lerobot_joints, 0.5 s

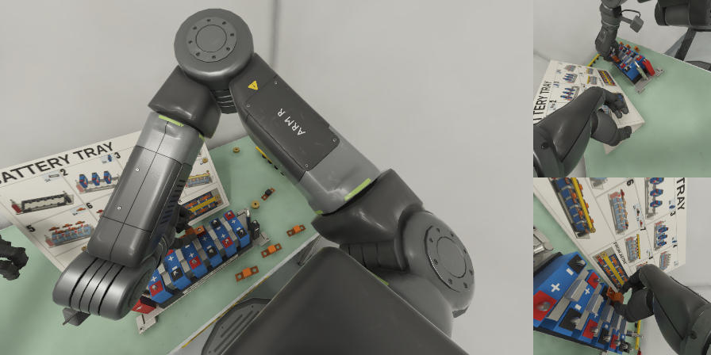R joints 118 -1 -115 122 80 -101 116, 343 -55 110, -2 -50 -86, 99 -11 4, 5, tips 14 32 124, 16 60 126, 6 45 63, -10 43 56, -22 41 51. L joints 74 50 -55 87 112 -96 -66, 459 238 154, 0 0 -100, 26 97 0, 23, tips 15 -28 124, 24 -66 125, 6 -65 125, -10 -40 66, -21 -39 59. Torso joints 263. Base. Head -42 45. Camera 84 -52 531, 48 -47 -74, -67 -74 5
{"right_j1.pos": 117.7, "right_j2.pos": -1.1, "right_j3.pos": -115.0, "right_j4.pos": 122.2, "right_j5.pos": 79.8, "right_j6.pos": -101.1, "right_j7.pos": 116.0, "right_grip.pos": 5, "right_thumb_x.pos": 13.8, "right_thumb_y.pos": 32.3, "right_thumb_z.pos": 123.7, "right_index_x.pos": 15.6, "right_index_y.pos": 59.6, "right_index_z.pos": 125.6, "right_middle_x.pos": 6.4, "right_middle_y.pos": 45.1, "right_middle_z.pos": 63.0, "right_ring_x.pos": -10.1, "right_ring_y.pos": 42.6, "right_ring_z.pos": 55.7, "right_little_x.pos": -21.6, "right_little_y.pos": 41.3, "right_little_z.pos": 51.0, "left_j1.pos": 74.4, "left_j2.pos": 50.1, "left_j3.pos": -55.1, "left_j4.pos": 87.0, "left_j5.pos": 111.7, "left_j6.pos": -96.1, "left_j7.pos": -66.4, "left_grip.pos": 23, "left_thumb_x.pos": 14.9, "left_thumb_y.pos": -28.1, "left_thumb_z.pos": 124.3, "left_index_x.pos": 23.6, "left_index_y.pos": -65.9, "left_index_z.pos": 125.3, "left_middle_x.pos": 6.1, "left_middle_y.pos": -65.4, "left_middle_z.pos": 124.9, "left_ring_x.pos": -9.7, "left_ring_y.pos": -40.1, "left_ring_z.pos": 66.1, "left_little_x.pos": -21.3, "left_little_y.pos": -39.0, "left_little_z.pos": 59.4, "t1.pos": 263.1, "forward.pos": 0.0, "left.pos": 0.0, "turn_left.pos": 0.0, "pan.pos": -41.9, "tilt.pos": 45.1}

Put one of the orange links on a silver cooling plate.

{"right_j1.pos": 118.0, "right_j2.pos": -1.3, "right_j3.pos": -115.1, "right_j4.pos": 123.0, "right_j5.pos": 79.5, "right_j6.pos": -101.7, "right_j7.pos": 117.2, "right_grip.pos": 0, "right_thumb_x.pos": 18.6, "right_thumb_y.pos": 48.3, "right_thumb_z.pos": 118.7, "right_index_x.pos": 18.4, "right_index_y.pos": 42.4, "right_index_z.pos": 119.3, "right_middle_x.pos": 6.4, "right_middle_y.pos": 45.0, "right_middle_z.pos": 62.9, "right_ring_x.pos": -10.5, "right_ring_y.pos": 42.1, "right_ring_z.pos": 56.1, "right_little_x.pos": -21.1, "right_little_y.pos": 41.0, "right_little_z.pos": 51.8, "left_j1.pos": 74.4, "left_j2.pos": 50.2, "left_j3.pos": -55.0, "left_j4.pos": 87.1, "left_j5.pos": 111.7, "left_j6.pos": -96.1, "left_j7.pos": -66.3, "left_grip.pos": 23, "left_thumb_x.pos": 15.0, "left_thumb_y.pos": -28.0, "left_thumb_z.pos": 124.3, "left_index_x.pos": 23.6, "left_index_y.pos": -66.3, "left_index_z.pos": 125.3, "left_middle_x.pos": 6.1, "left_middle_y.pos": -65.0, "left_middle_z.pos": 124.9, "left_ring_x.pos": -9.7, "left_ring_y.pos": -40.2, "left_ring_z.pos": 65.8, "left_little_x.pos": -20.9, "left_little_y.pos": -39.1, "left_little_z.pos": 59.2, "t1.pos": 263.0, "forward.pos": 0.1, "left.pos": 0.0, "turn_left.pos": 0.0, "pan.pos": -41.8, "tilt.pos": 45.1}
